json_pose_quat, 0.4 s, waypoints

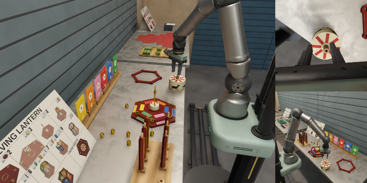R 329 -261 956, 0 1 -100, 71 -71 0, 42. Base. Camera 322 930 1514, 18 -84 -52, -98 -21 0
{"arm": {"position": [0.329, -0.261, 0.956], "rotation": [0.003, -0.924, -0.382, -0.001], "gripper": 0.042}, "base": [0.000, 0.000, 0.000]}

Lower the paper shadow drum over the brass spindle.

{"arm": {"position": [0.318, -0.289, 0.943], "rotation": [0.001, -0.924, -0.383, 0.001]}}
